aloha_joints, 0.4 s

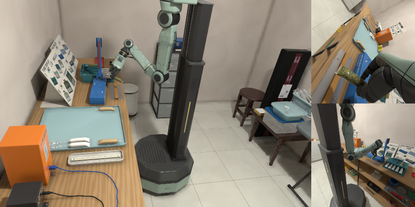R joints 43 -4 129 47 -111 -103, 425 -124 125, 43 -15 -89, 28 96 -3, 8, tips 20 38 148, 21 76 150, 8 54 76, -13 52 68. Torso joints 672. Base. Camera 475 1508 836, -21 -84 -50, -98 18 9
[0.746, -0.069, 2.247, 0.822, -1.941, -1.792, 0.07, 0.020, 0.038, 0.148, 0.021, 0.076, 0.150, 0.008, 0.054, 0.076, -0.013, 0.052, 0.068, 0.672, 0.000, 0.000, 0.000]

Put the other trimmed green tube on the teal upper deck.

[0.973, 0.065, 2.083, 0.889, -1.946, -1.961, 0.00, 0.022, 0.055, 0.143, 0.024, 0.058, 0.144, 0.008, 0.054, 0.075, -0.013, 0.052, 0.068, 0.672, 0.000, 0.000, 0.000]
